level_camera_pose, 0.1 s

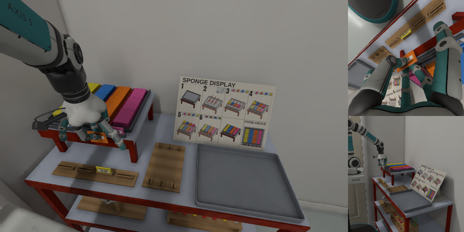R -215 371 365, 2 99 14, 14 -14 98, 1, tips 0 -7 145, 89 -29 145, 5 7 147, -6 7 148, -91 -29 144. Base. Camera 596, 3 62 78, 100 -5 0
R446593341502599514514486598001t500500500i500500500m500500500r500500500l500500500 B500500500

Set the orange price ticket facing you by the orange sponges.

R442590346502599512515488598000t499513492m489487489r510489491l502501501
